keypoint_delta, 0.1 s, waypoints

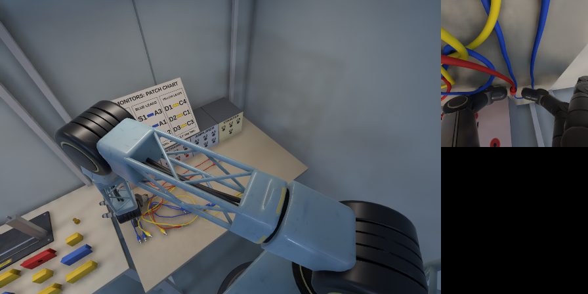R -460 941 472, -38 77 52, -89 -15 -43, 25, tips 0 -25 158, 30 123 159, 0 23 160, -30 122 159. Camera 952, 0 75 67, 100 0 0

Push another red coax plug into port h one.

R497428508520522476512524472t500500501i500502498m500500500r500504497
